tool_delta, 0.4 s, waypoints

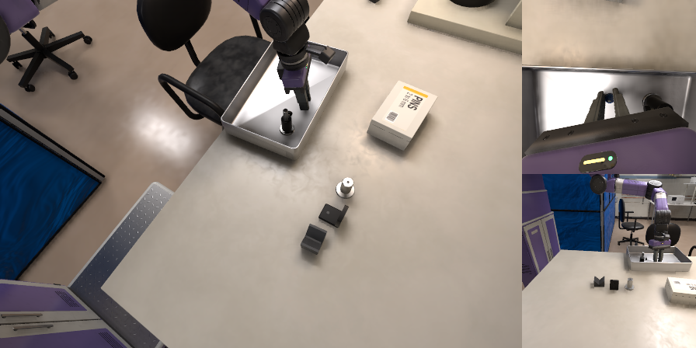R 43 644 511, 17 99 -4, -22 0 -97, 19. Camera 663, -11 90 42, 99 12 0

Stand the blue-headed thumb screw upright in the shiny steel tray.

R500500500500500500526
